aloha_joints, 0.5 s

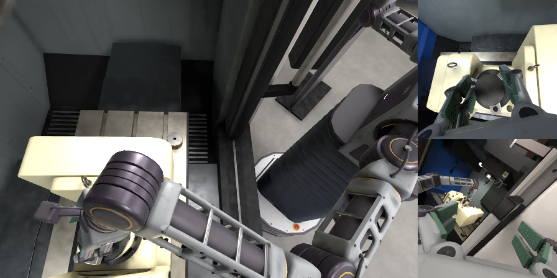R joints 69 30 -10 133 -88 73 -1, 343 -32 626, 27 96 -7, 90 -23 38, 112. L joints 79 93 -48 77 -119 97 39, 428 855 378, 22 45 -86, 90 -44 0, 58. Torso joints 456. Camera 283 745 865, 22 -36 -90, -73 -68 10
[1.379, 1.622, -0.846, 1.337, -2.069, 1.691, 0.676, 0.52, 1.207, 0.516, -0.170, 2.315, -1.535, 1.266, -0.024, 1.00, 0.456]

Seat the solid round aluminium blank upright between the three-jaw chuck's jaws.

[1.357, 1.650, -0.871, 1.361, -2.037, 1.657, 0.699, 0.43, 1.207, 0.516, -0.169, 2.315, -1.534, 1.266, -0.024, 1.00, 0.456]
